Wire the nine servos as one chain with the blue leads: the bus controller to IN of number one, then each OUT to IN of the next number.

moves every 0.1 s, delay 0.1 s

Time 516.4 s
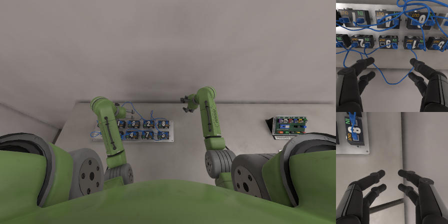C561 R532664354477591535506465594028t519477646i518522647m482522647r482478647e547611255 L427659331501594534400501500080t518548647i518452647m482452647r482548647e448631242 E500560

R503501494488513509500t500484500i500517500m500517500r500483500 L462503464509494488500
R503501493486515510500t500482500i500518500m500518500r500482500 L458504460509494486500
R503500494486515510500t500482500i500519500m500519500r500481500 L457505460508494486500
R503502494486515509500t500482500i500519500m500519500r500481500 L457506461508494487500
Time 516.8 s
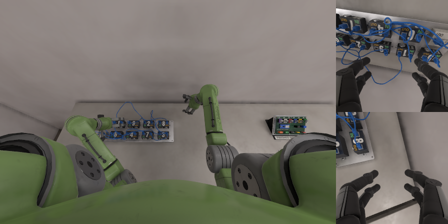C561 R533664352471593524527483595064t519460646i518539647m482539647r482461647e548608260 L411660317514588545402519494099t518558647i518443647m482442647r482558647e453632237 E500560

R503501494485515508500r500487499 L457506461508494487500
R502500494484515507500 L457506461507495486500
R502500494485515507500 L456506460506495486500
R502500493485515507500 L456506460506495485500
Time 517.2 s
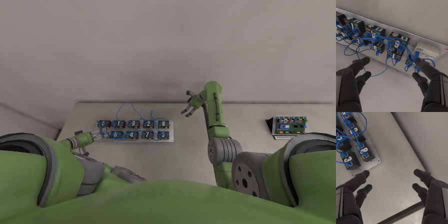C561 R533665349463592511549509587099t519442647i518557647m482557647r482443647e549604265 L393662300528577557409540490100t518558647i518443647m482442647r482558647e447630242 E500560

R502500493484515506500 L458506461506496486500
R503499494481516505500 L466504468504497489500
R503499494479518505500 L477503478502498492500
R503499494478518505500 L489501489501499496500
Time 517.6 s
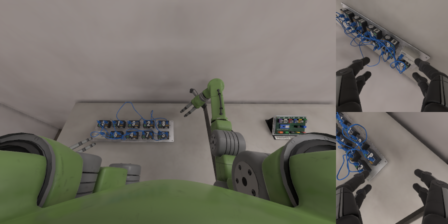C561 R534665346456590498566534567100t519442646i518558647m482558647r482442646e552600272 L376664285539564566420559489100t518558647i518443647m482442647r482558647e429624242 E500560

R504500494478517505500 L497500496
R504499496484513503500
R503499497490508501500
R501499497495504500500
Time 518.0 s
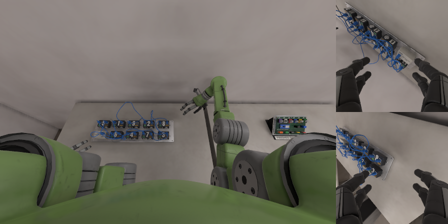C561 R535665344447583484576555536100t519442646i518558647m482558647r482442646e554596280 L373665282540562567422562489100t518558647i518443647m482442647r482558647e425623241 E500560

hold
hold
hold
hold
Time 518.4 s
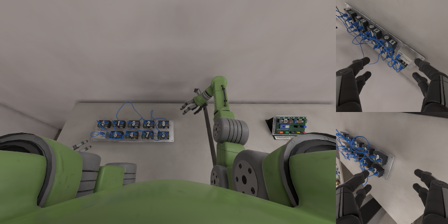C561 R535665343447583482577556531100t519442646i518558647m482558647r482442646e555596281 L373665282540562567422562489100t518558647i518443647m482442647r482558647e425623241 E500560

hold
hold
hold
R502500499
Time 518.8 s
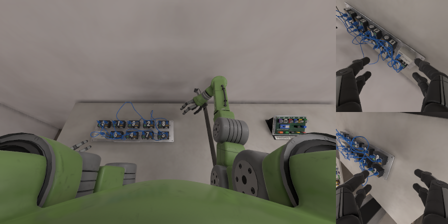C561 R535665343447583482577556531100t519442646i518558647m482558647r482442646e555596281 L373665282540562567422562489100t518558647i518443647m482442647r482558647e425623241 E500560

hold
hold
hold
L501499499
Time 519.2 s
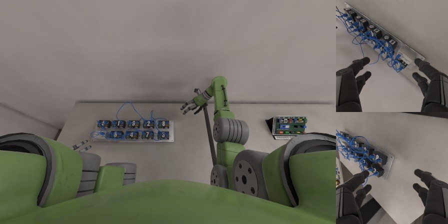C561 R535665343447583482577556531100t519442646i518558647m482558647r482442646e555596281 L373665283540562567422562489100t518558647i518443647m482442647r482558647e425623241 E500560

hold
hold
hold
hold
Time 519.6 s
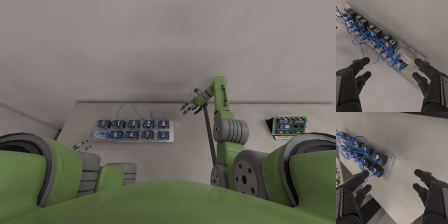C561 R535665344447583482577556531100t519442646i518558647m482558647r482442646e555596281 L373665282540562567422562489100t518558647i518443647m482442647r482558647e425623241 E500560

hold
hold
hold
hold
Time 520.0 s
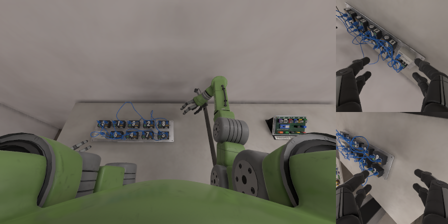C561 R535665344447583482577556531100t519442646i518558647m482558647r482442646e555596281 L373665282540562567422562489100t518558647i518443647m482442647r482558647e425623241 E500560

done
